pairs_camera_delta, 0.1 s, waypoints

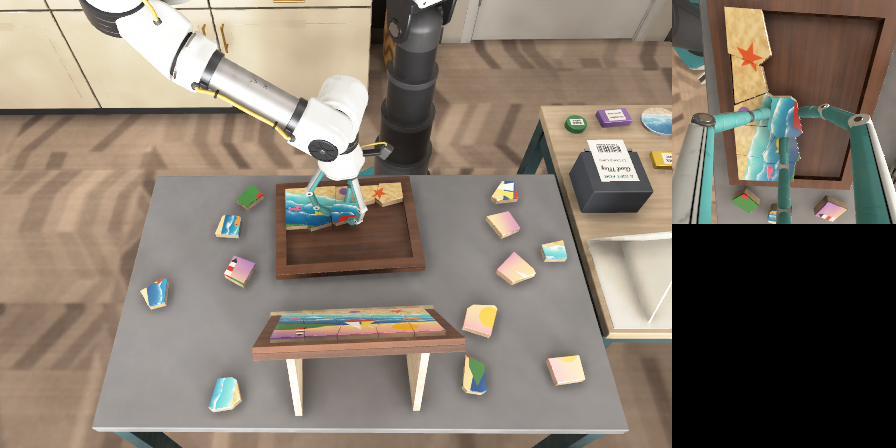R 13 -28 1076, 2 56 83, -40 77 -51, 43, tips 0 -28 199, 25 14 199, -24 14 199. Base. Camera 1734, -2 -56 -83

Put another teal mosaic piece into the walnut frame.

position x=-2 y=-2 z=+3 rotation rx=-0.1 ry=-0.3 rz=-0.4 grip=-14 thumb thumb_x=+0 thumb_y=+4 thumb_z=-1 index index_x=-7 index_y=-4 index_z=-2 middle middle_x=+5 middle_y=-3 middle_z=-1 | base forward=+0 left=+0 turn_left=+0.0
